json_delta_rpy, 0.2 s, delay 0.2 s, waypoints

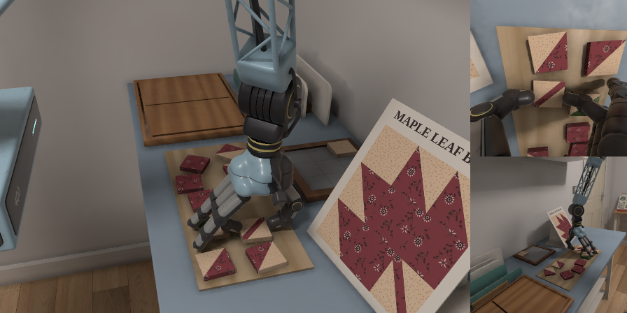R 542 31 22, -6 1 -100, -100 3 6, 47, tips 0 -36 158, 30 112 167, 0 34 160, -30 113 167. Camera 332 -595 598, 22 82 -53, 97 -26 1

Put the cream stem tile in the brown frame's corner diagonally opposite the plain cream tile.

{"arm": {"position": {"x": 0.1, "y": 0.0, "z": 4.9}, "grip": 0.21, "thumb": {"thumb_x": 0.0, "thumb_y": 2.4, "thumb_z": -1.2}, "index": {"index_x": 0.0, "index_y": -0.9, "index_z": 1.1}, "middle": {"middle_x": 0.0, "middle_y": -2.6, "middle_z": -1.2}, "ring": {"ring_x": 0.0, "ring_y": 4.9, "ring_z": -4.0}}}
